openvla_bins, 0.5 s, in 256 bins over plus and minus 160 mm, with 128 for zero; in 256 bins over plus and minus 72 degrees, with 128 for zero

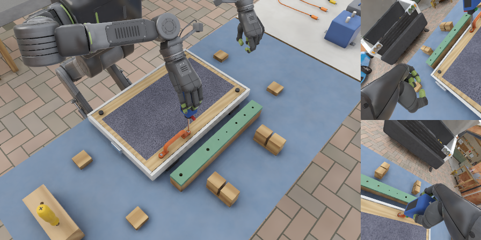R 27 -64 885, 0 61 79, 56 66 -51, 36, tips 14 21 124, 21 71 126, 4 73 126, -12 65 121, -27 88 110. L 241 -269 1105, 0 60 80, -44 -72 54, 10, tips 17 -29 106, 18 -64 107, 7 -44 74, -10 -40 66, -22 -39 60. Base. Camera 904, 0 -60 -80

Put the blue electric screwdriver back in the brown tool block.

114 109 85 128 132 133 56 125 128 128 128 128 128 128 129 129 128 128 128 128 128 128 128 127 128 128 128 128 27 128 128 128 128 128 128 128 128 128 128 128 128 128 128 128 128 128 128
